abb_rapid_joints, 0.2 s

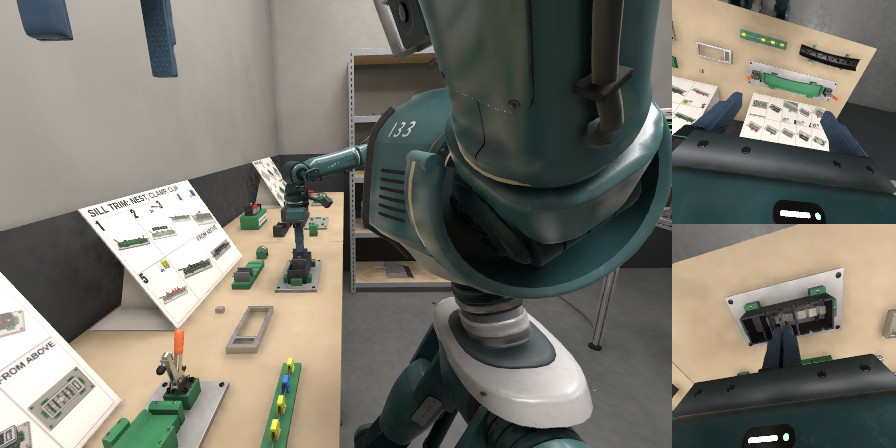R joints 98 88 -109 126 -96 81 -142, 323 -370 87, 0 0 -100, 0 100 0, 2. L joints 140 44 -96 94 130 -115 58, 359 211 456, 0 0 -100, 0 100 0, 110. Torso joints 420. Base. Camera 193 468 386, 3 -96 -27, -100 -2 -2
T_ROB_R: MoveAbsJ [98.3,88.4,-108.8,126.3,-96.0,81.3,-141.7], vmax, fine, tool0;
T_ROB_R: g_MoveTo 2.0;
T_ROB_L: MoveAbsJ [140.5,43.6,-96.3,94.1,130.5,-114.7,57.7], vmax, fine, tool0;
T_ROB_L: g_MoveTo 110.0;
Set_torso [419.7];
Set_base [0.0,0.0,0.0];

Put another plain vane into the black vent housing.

T_ROB_R: MoveAbsJ [97.6,88.3,-109.2,126.1,-96.7,80.4,-141.6], vmax, fine, tool0;
T_ROB_R: g_MoveTo 3.3;
